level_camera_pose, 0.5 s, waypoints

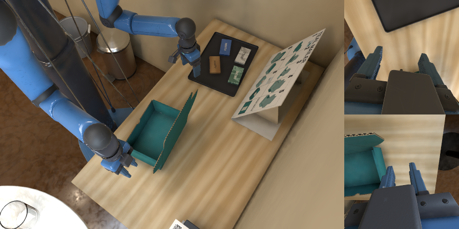R -184 917 284, 23 97 -11, -45 0 -89, 32. L 39 973 745, 10 99 -3, 55 -8 -83, 76. Base. Camera 1912, -4 88 47, 100 4 0
R454729321523597489455500411032 L510743436510599497555492417076 B500500500

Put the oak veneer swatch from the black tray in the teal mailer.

R454729320523597488455500411032 L527744454504600500592496461076
